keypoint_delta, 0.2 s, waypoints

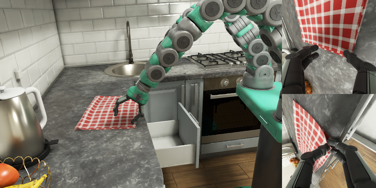R -49 457 1192, -57 74 -35, 63 67 39, 0, tips 0 -5 146, 12 5 146, -12 3 148. L -97 423 852, -58 82 3, 82 58 -4, 65, tips 0 47 145, 12 -35 146, -12 -35 147. Camera 1324, -2 36 93, 100 6 0

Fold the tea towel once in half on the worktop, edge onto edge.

R500501500500501500500501500t500512494i500493497m500489494 L510485534493495504504500510t500493501i500499500m500500500
